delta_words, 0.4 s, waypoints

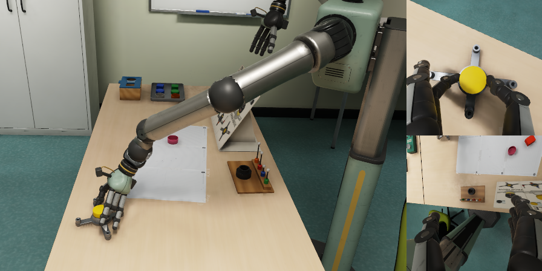R 256 406 1511, -26 90 -34, -18 30 94, 126, tips 0 -75 145, 23 74 147, 0 74 147, -23 74 147. L -278 826 1034, -51 81 -28, -46 2 89, 44, tips 0 29 144, 23 -85 143, 0 -32 146, -23 -89 140. Base. Camera 1610, 3 46 89, 100 -6 0

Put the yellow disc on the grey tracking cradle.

R right 0 tipaway 0 L down 8 near 1 close 13t500501500i500499500m500499500r500500500 B500500500
